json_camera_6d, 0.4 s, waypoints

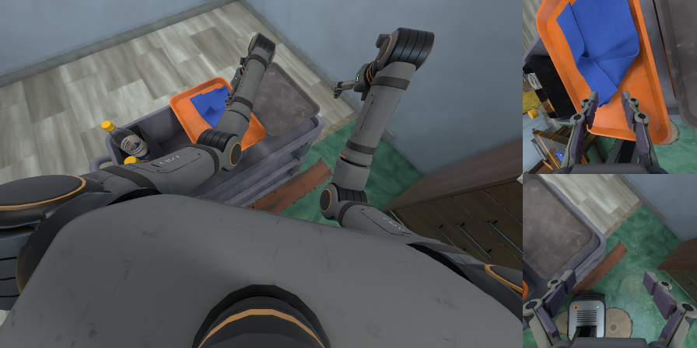R 296 -241 548, 14 -7 99, 98 18 -13, 106. L -106 -265 683, -47 40 79, 86 1 51, 40. Camera 1526, 0 -36 -93
{"right": {"position": [0.296, -0.241, 0.548], "rotation": [0.169, -0.981, -0.094, 0.975, 0.181, -0.129], "gripper": 0.106}, "left": {"position": [-0.106, -0.265, 0.683], "rotation": [-0.198, -0.916, 0.349, 0.861, 0.008, 0.508], "gripper": 0.040}}

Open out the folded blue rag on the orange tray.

{"right": {"position": [0.295, -0.241, 0.548], "rotation": [0.169, -0.981, -0.094, 0.975, 0.180, -0.128], "gripper": 0.106}, "left": {"position": [-0.122, -0.246, 0.721], "rotation": [-0.178, -0.918, 0.355, 0.851, 0.038, 0.524], "gripper": 0.040}}
